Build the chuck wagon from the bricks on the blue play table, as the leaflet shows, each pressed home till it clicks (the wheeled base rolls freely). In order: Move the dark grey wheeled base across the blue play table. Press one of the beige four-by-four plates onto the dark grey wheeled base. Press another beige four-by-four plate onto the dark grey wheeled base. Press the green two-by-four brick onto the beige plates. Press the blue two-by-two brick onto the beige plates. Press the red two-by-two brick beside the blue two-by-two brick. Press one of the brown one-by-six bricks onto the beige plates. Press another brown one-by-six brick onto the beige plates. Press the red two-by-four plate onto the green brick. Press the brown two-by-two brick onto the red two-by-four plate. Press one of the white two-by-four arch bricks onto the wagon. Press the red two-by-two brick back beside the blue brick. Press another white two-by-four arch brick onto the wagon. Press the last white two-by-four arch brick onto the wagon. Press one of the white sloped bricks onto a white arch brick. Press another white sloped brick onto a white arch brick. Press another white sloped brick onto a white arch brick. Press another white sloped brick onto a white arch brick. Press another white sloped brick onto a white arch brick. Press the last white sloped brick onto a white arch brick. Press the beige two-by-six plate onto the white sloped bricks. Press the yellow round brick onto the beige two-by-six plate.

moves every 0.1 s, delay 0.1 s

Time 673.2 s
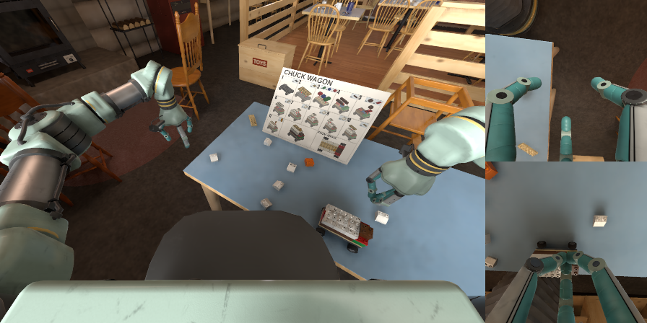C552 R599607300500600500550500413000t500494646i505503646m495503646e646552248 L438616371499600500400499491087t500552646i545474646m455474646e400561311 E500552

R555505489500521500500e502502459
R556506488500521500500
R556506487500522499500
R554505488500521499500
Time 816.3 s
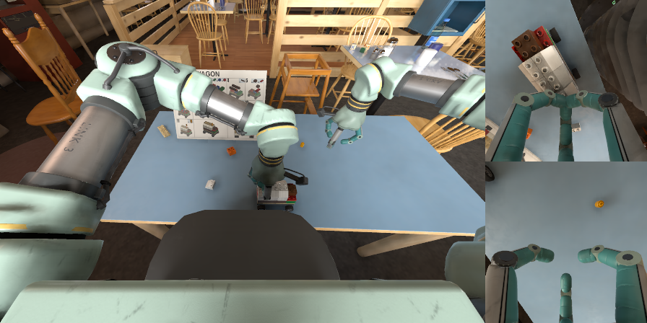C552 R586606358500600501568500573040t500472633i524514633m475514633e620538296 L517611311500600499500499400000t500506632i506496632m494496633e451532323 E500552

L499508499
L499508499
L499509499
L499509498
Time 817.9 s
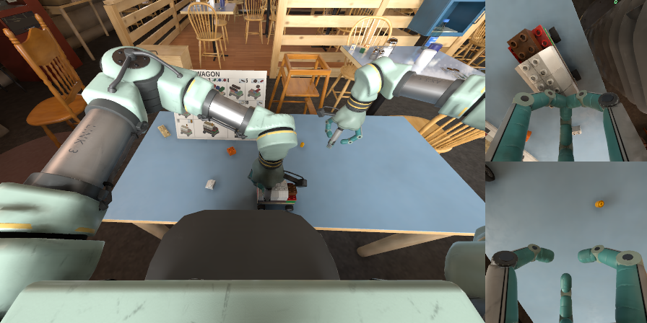C552 R586606358500600501568500573040t500472633i524514633m475514633e620538297 L518614311500600500500500400000t500506631i506497631m495497632e452534324 E500552

L498500500
hold
hold
L499499499t500491494
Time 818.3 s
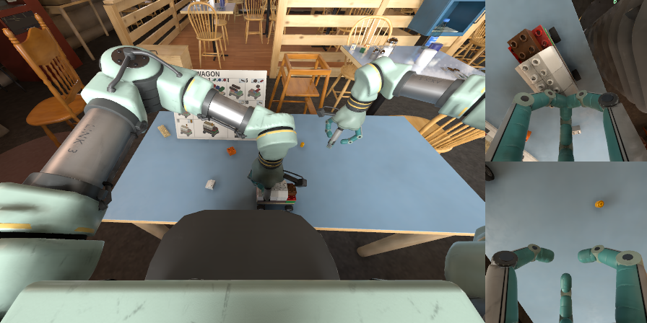C552 R586606358500600501568500573040t500472633i524514633m475514633e620538296 L517613311500600500500500400000t500506632i506497632m495497632e451533324 E500552

hold
hold
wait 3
L499498499
hold
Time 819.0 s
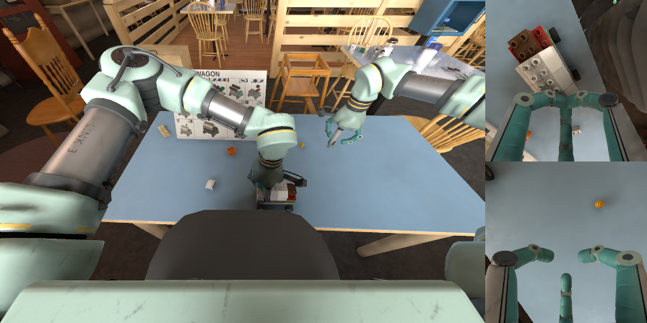C552 R586606358500600501568500573040t500472633i524514633m475514633e620538296 L517613311500600499500499400000t500506632i506497632m494496632e451533324 E500552

L499497499
L499496499
L499496499
L499496499
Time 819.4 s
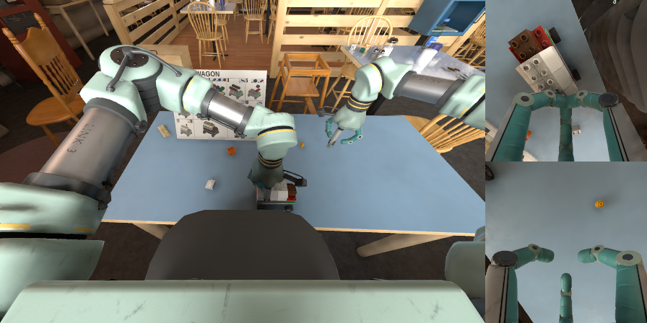C552 R586606358500600501568500573040t500472633i524514633m475514633e620538296 L517613311500600499500499400000t500506632i506497632m494496632e451533323 E500552

L500494499
L500493499
L500491500
L499491499
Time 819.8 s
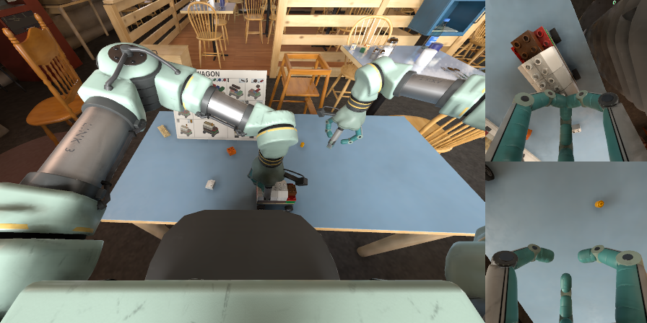C552 R586606358500600501568500573040t500472633i524514633m475514633e620538296 L517612311500600499500499400000t500506632i506497632m494496632e451532323 E500552

hold
hold
hold
hold
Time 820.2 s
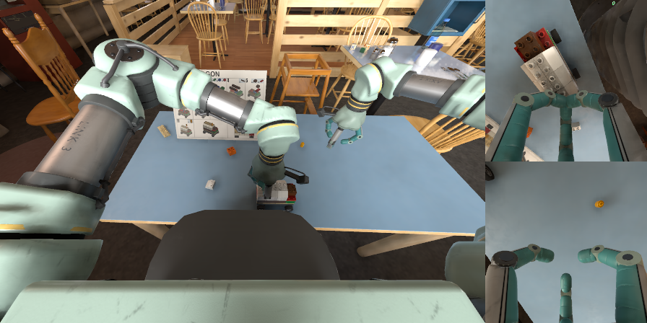C552 R586606358500600501568500573040t500472633i524514633m475514633e620538296 L517610311500600499500499400000t500506632i506497632m494496632e451531323 E500552

L499496499i488507490
L499494499t500496496i493504493m507504493
L495494501500498500500t500507500i504498498m497498498
L490495502500494500500t500513502i511494500m489494500
L485496504500488500500t500513503i511494502m489494501
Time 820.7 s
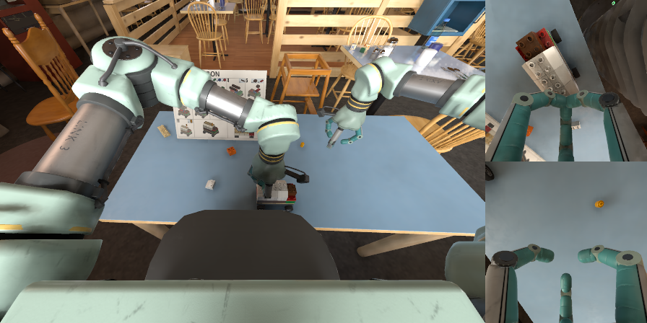C552 R586606358500600501568500573040t500472633i524514633m475514633e620538296 L517609311500600500500500400000t500508631i507496631m494496632e451530323 E500552

L483497504500482500500t500508501
L481497505500478500500
L481498505500476500500i501499500
L480499505500476500500
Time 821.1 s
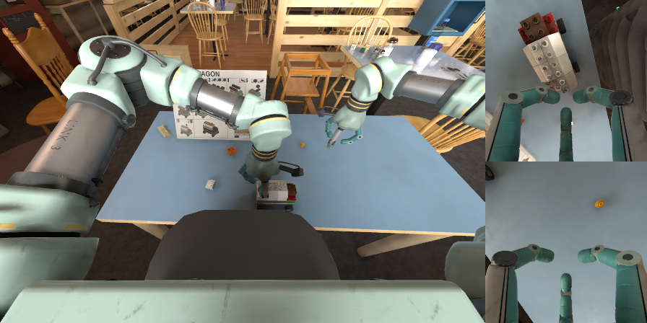C552 R586606358500600501568500573040t500472633i524514633m475514633e620538296 L513608313500600499516499401023t500520633i517491633m483490633e446530323 E500552

L481500505500476500500
L481500504500476500500
L481500504500475500500
L481499505500475500500
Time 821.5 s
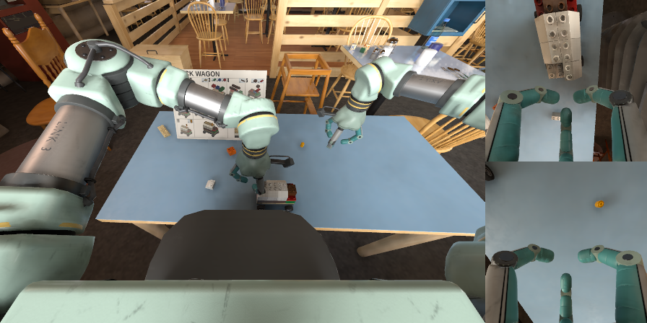C552 R586606358500600501568500573040t500472633i524514633m475514633e620538296 L507608315500600499541499409024t500520633i517490632m483490633e439531323 E500552

L481499505500476500500
L481499505500476500500
L481500504500476500500
L481501504500475500500
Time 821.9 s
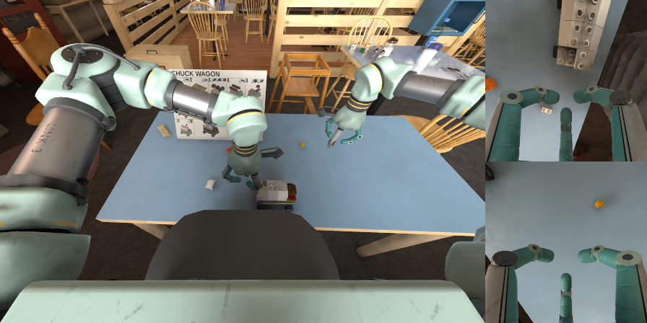C552 R586606358500600501568500573040t500472633i524514633m475514633e620538296 L501608316501600499564499423024t500520633i517490632m483490633e433532323 E500552

L481501505500475500500
L481502505500475500500
L481502505501476500500
L481503505500476501500
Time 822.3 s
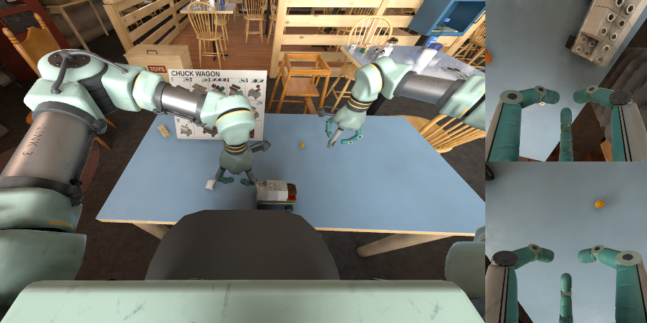C552 R586606358500600501568500573040t500472633i524514633m475514633e621538296 L496609318501600499582499443024t500520633i517490632m483490633e427534322 E500552

L481503505500476501500
L481504505500475500500
L481505505500475500500
L481505504500475500500
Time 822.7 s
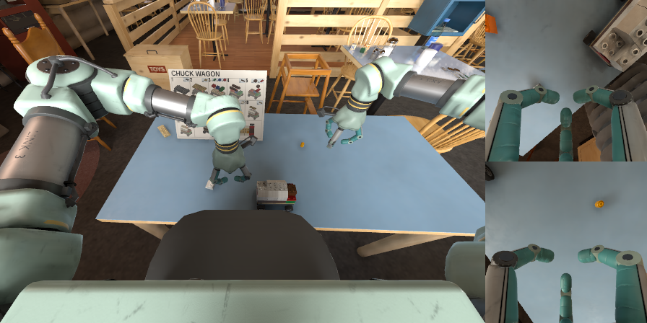C552 R587606358500600501568500573040t500472633i524514633m475514633e621538296 L490610320500600500594500466024t500520633i517490632m483490633e421536321 E500552

L482505505500476500500
L483505504501476500500
L483506504500476500500
L483507504500476500500
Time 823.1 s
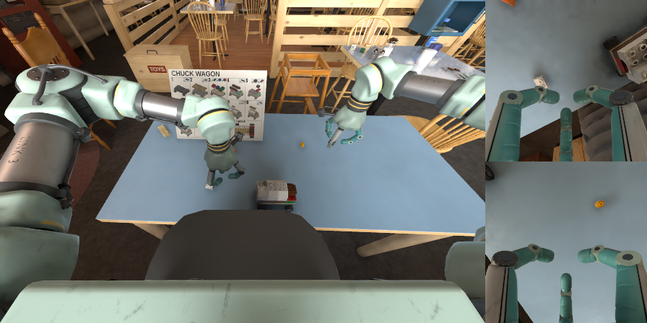C552 R587606358500600501568500573040t500472633i524514633m475514633e621538296 L485612322501600500600499492024t500520633i517490632m483490633e416539319 E500552

L483508505500475500500
L483508505500475500500
L482508504500475500500
L482508504500476500500
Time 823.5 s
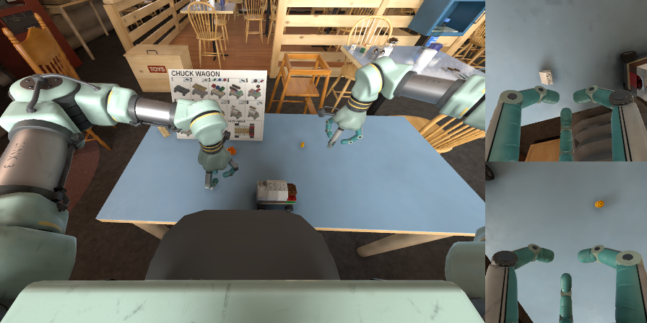C552 R587606358500600501568500573040t500472633i524514633m475514633e621538296 L480615324501600500598499519024t500520633i517490632m483490633e411543318 E500552

L482507504500477500500
L484507504500481500500
L485506504501485500500
L488505502
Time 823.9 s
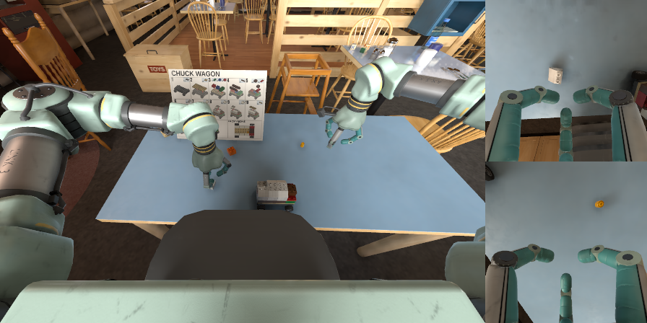C552 R587606358500600501568500573040t500472633i524514633m475514633e621538296 L474617325501600500590500543024t500520633i517490632m483490633e406546315 E500552

L491504501
L494503500
hold
hold
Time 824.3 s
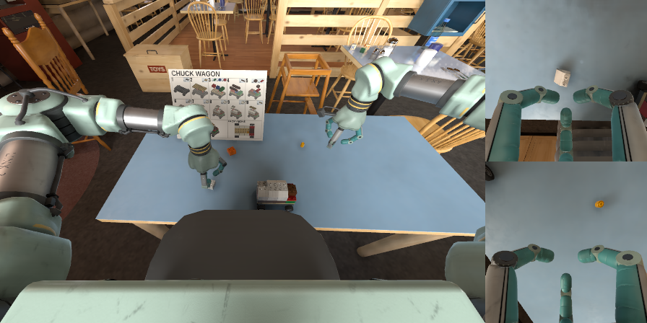C552 R587606358500600501568500573040t500472633i524514633m475514633e621538296 L471619326501600500587499550024t500520633i517490632m483490633e403547314 E500552

hold
hold
L499505499t500494500i496503500m504503500
L498511498
L498519499t500495500i496502500m505502500
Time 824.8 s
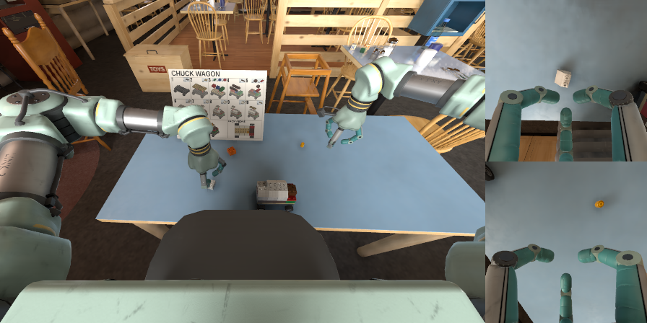C552 R587606358500600501568500573040t500472633i524514633m475514633e621538296 L471619326501600501587499550022t500519633i516491633m483491633e403548314 E500552

L497523499500499500500t500500499i499500499m502500499
L497524499t500497498i495503497m505503497
L498523499t500499499i498501499m502502499
L499518499t500495498i494503497m506504497
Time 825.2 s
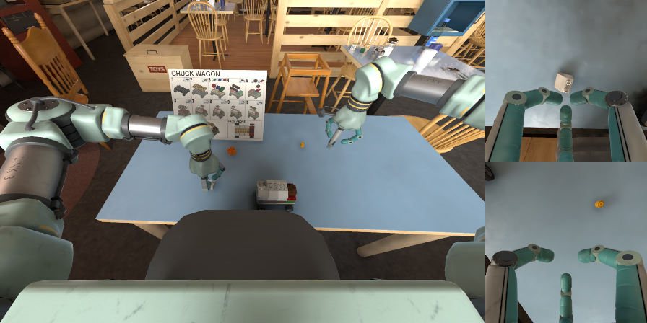C552 R587606358500600501568500573040t500472633i524514633m475514633e621538296 L470626326500600500586499550012t500514632i512493632m488493632e403552314 E500552

L499513499t500499501i500500502m499500502
L500507499500500500500t500498499i498501499m502501499
Lt500501501i502499502m498498502
L499501499t500501501
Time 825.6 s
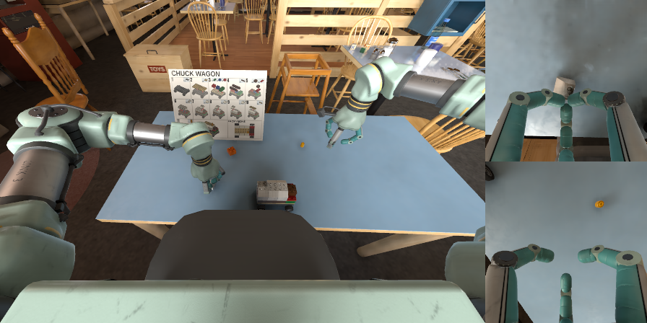C552 R587606358500600501568500573040t500472633i524514633m475514633e621538296 L470631326500600500586500550006t500511632i509495631m491495631e403555314 E500552

hold
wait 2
L500499499
hold
L501499499
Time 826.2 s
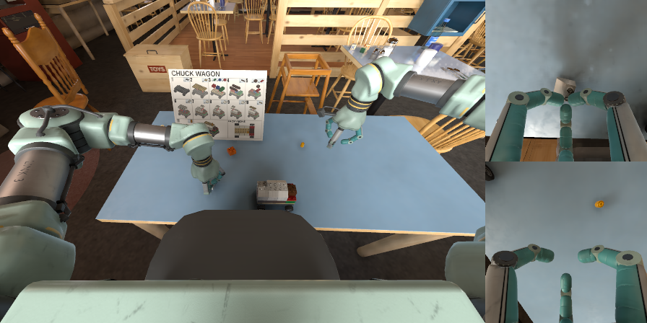C552 R587606358500600501568500573040t500472633i524514633m475514633e621538296 L470632326500600500586500550008t500512632i511494632m490494632e403556314 E500552

hold
L500500500
hold
L499501500
L499501499
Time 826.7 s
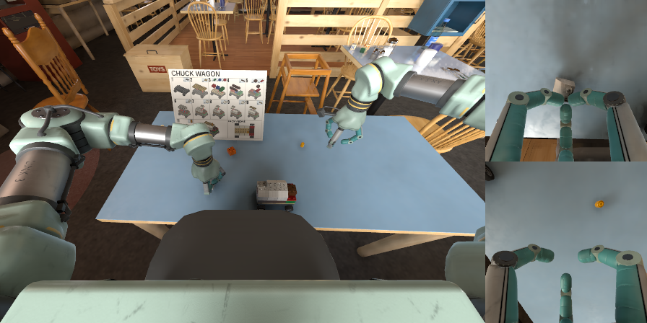C552 R587606358500600501568500573040t500472633i524514633m475514633e621538296 L470632327500600500586500550008t500512632i511494632m490494632e403556314 E500552

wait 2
L499500499
hold
L500500500
L500500500
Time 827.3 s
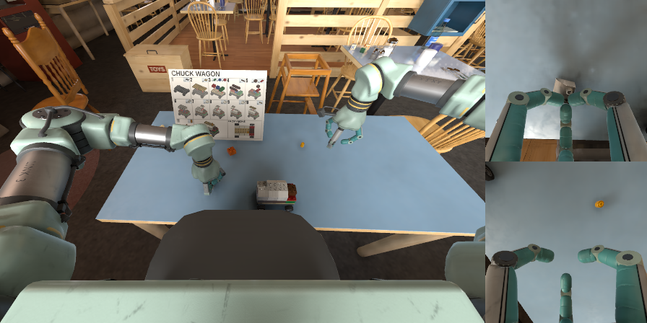C552 R587606358500600501568500573040t500472633i524514633m475514633e621538296 L470633327500600500586500550008t500512632i511494632m490494632e403556314 E500552

L500501499
hold
hold
L499500499
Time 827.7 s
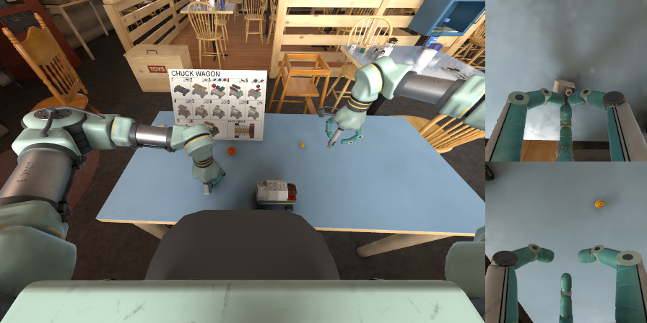C552 R587606358500600501568500573040t500472633i524514633m475514633e621538296 L470633327500600500586500550008t500512632i511494632m490494632e403557314 E500552

hold
L499500499
hold
L500501499
Lm499500500
L499499499
Lt500501501
Lm499500501
Lt500501501
hold
Lt500501501
Lt500498500i498501500m502501500
L500499499t500495500i496502500m504502500
Lm504502500
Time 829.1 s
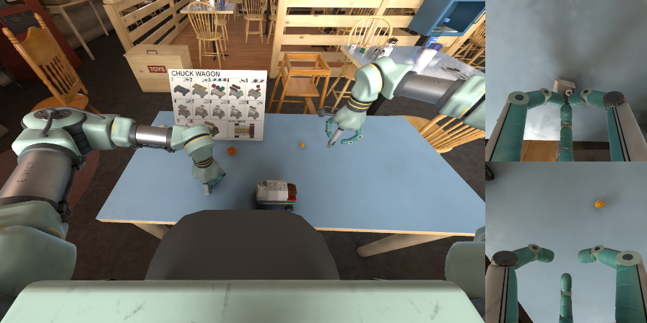C552 R587606358500600501568500573040t500472633i524514633m475514633e621538296 L470633327500600500586500550008t500512633i510494632m489494633e403557314 E500552

Lt500501500i500501500m501500500
Lt500498497i496503496m504503496
Lt500497497i495503496m505503496
Lt500496498
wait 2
L499497499
L499494499
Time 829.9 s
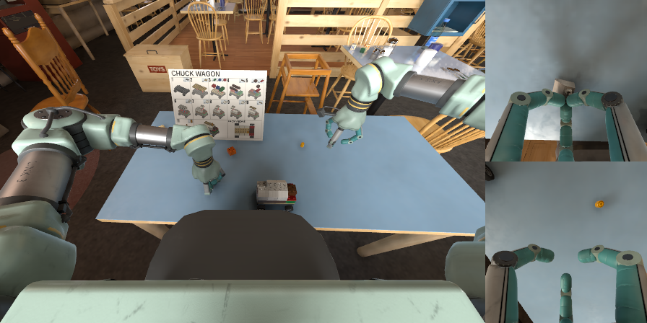C552 R587606358500600501568500573040t500472633i524514633m475514633e621538296 L470633327500600500586500550004t500510632i509495632m491495632e403557314 E500552

L499492499
L500490499i494504496m505503496
L500490499
L500491499t500495497i493504495m507504495
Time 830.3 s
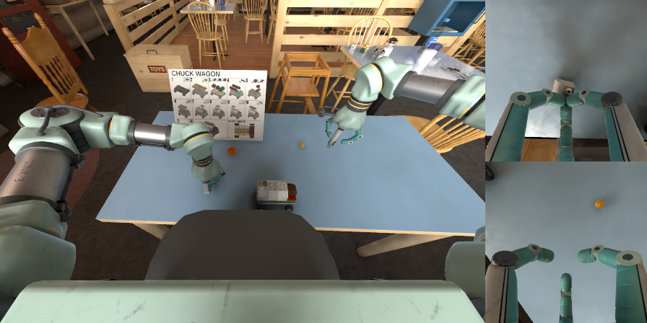C552 R587606358500600501568500573040t500472633i524514633m475514633e621538296 L470631327500600500586500550004t500510632i509495632m491495632e403556314 E500552

L500493499
Lt500494496i492505494m508505494
Li491505493m509505493
Lt500493495i490506492
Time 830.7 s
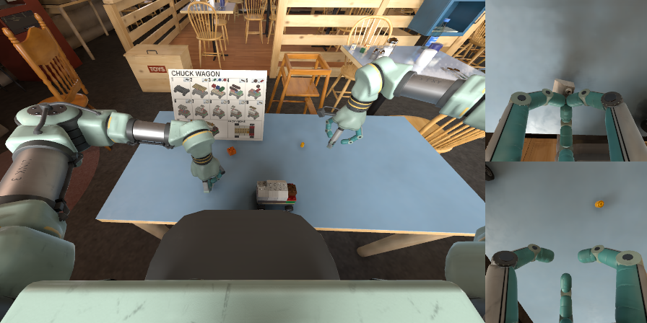C552 R587606358500600501568500573040t500472633i524514633m475514633e621538296 L471630327500600500586500550004t500510632i509495632m491495632e403554314 E500552

Lm510506493
Lt500492494i489507491m511506492
L500498499
L500494499t500491493i487507490m512507490
L500489499
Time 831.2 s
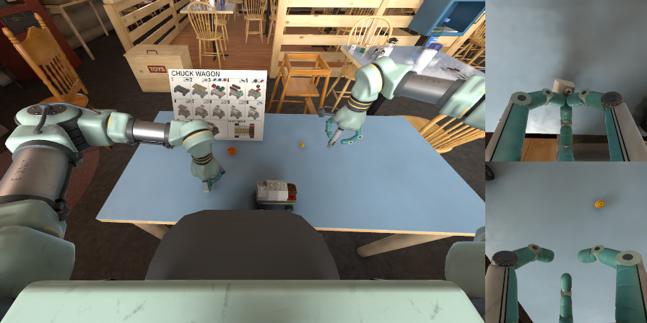C552 R587606358500600501568500573040t500472633i524514633m475514633e621538296 L471629326500600500586500550004t500510633i509495632m491495632e403554314 E500552

L500482499500504500500
L499476499500508500500
L499471499500514500500
L499467499500519499500
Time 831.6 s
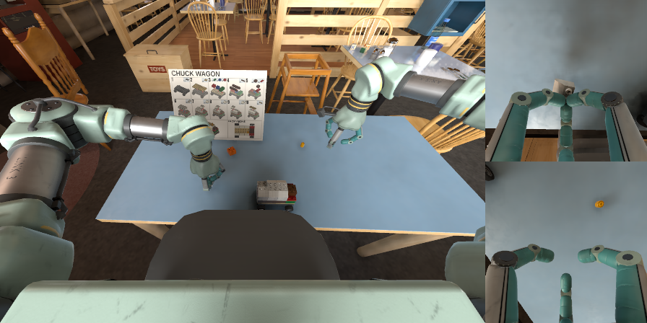C552 R587606358500600501568500573040t500472633i524514633m475514633e621538296 L471625326500600500588500548004t500510633i509495633m491495632e403551314 E500552

L500465499500522499500
L502464498500524499500
L509467496500524499500
L516472494500524499500
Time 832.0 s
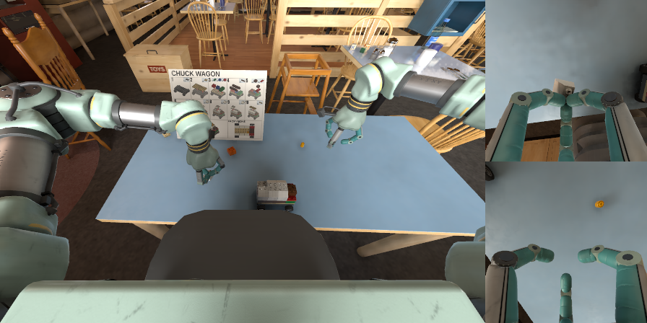C552 R587606358500600501568500573040t500472633i524514633m475514633e621538296 L471615326501600500596499528004t500510633i509495633m491495632e402543314 E500552

L525481493500524499500
L530488492500524499500
L533494492500524499500
L534496492500524499500
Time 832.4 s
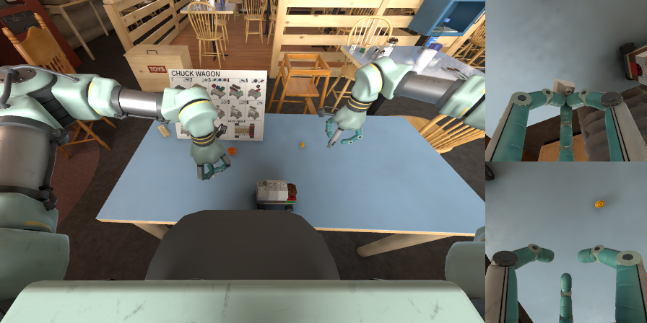C552 R587606358500600501568500573040t500472633i524514633m475514633e621538296 L477608325502600500600498502004t500510633i509495633m491495632e408537316 E500552

L534498491500525499500
L535498491500525499500
L535499491500524499500
L535499491500524499500
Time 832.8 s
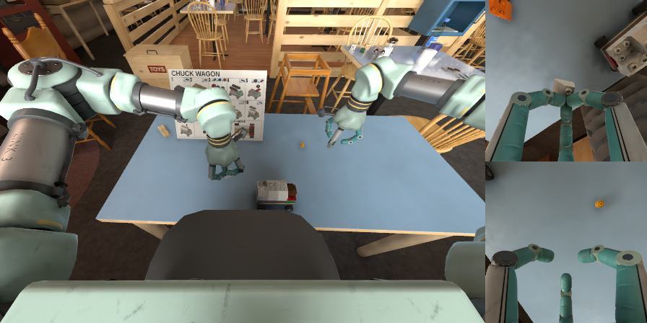C552 R587606358500600501568500573040t500472633i524514633m475514633e621538296 L488607322503600499597497475004t500510633i509495633m491495632e418536320 E500552

L536500492500524499500
L536499493500524499500
L536499493500524499500
L535498493499524499500
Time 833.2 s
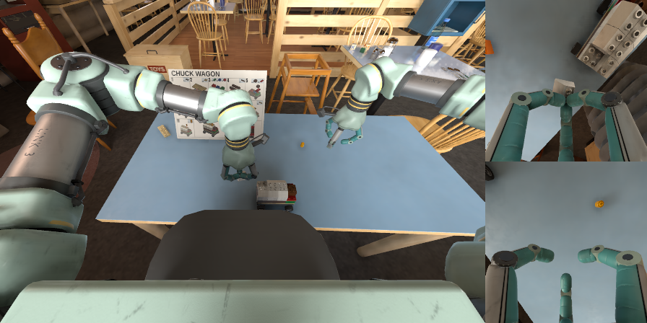C552 R587606358500600501568500573040t500472633i524514633m475514633e621538296 L500608320503600498587497451004t500510633i509495633m491495632e429535322 E500552

L533500493499522499500
L530503494500518499500
L521507496500512499500
L511510497
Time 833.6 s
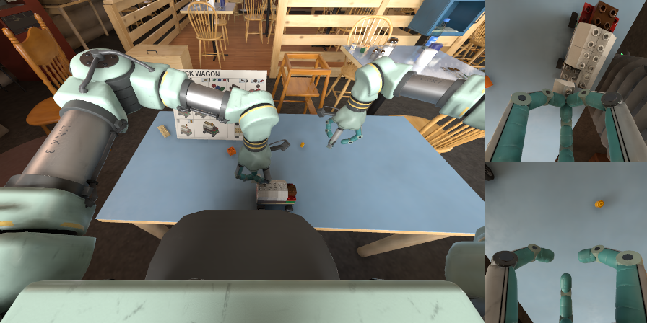C552 R586606358500600501568500573040t500472633i524514633m475514633e620538296 L510608318503600497573496431004t500510633i509495633m491495632e440534324 E500552

L504508498500503499500
hold
hold
L499499499
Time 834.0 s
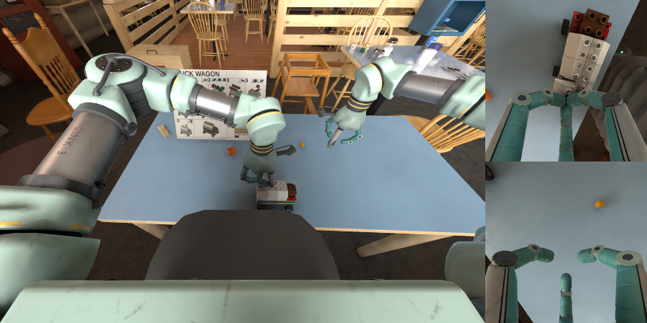C552 R586606358500600501568500573040t500472633i524514633m475514633e620538296 L513611318503600496568495427004t500510633i509495633m491495632e443536324 E500552

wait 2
L500499499
L501500498
L501500497
L501501496i487508489m512506491
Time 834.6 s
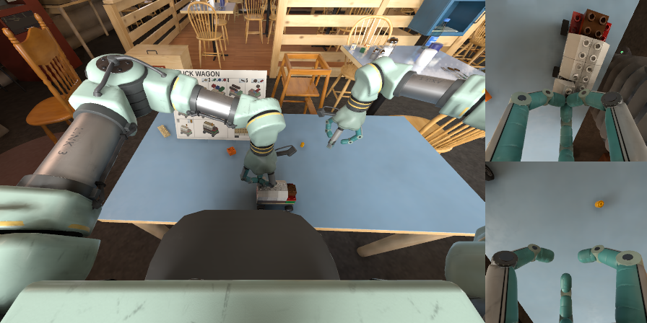C552 R586606358500600501568500573040t500472633i524514633m475514633e620538296 L514611318503600496568495427004t500510633i509495633m491495632e443536324 E500552

L501501496
L501501496
L501500497
hold
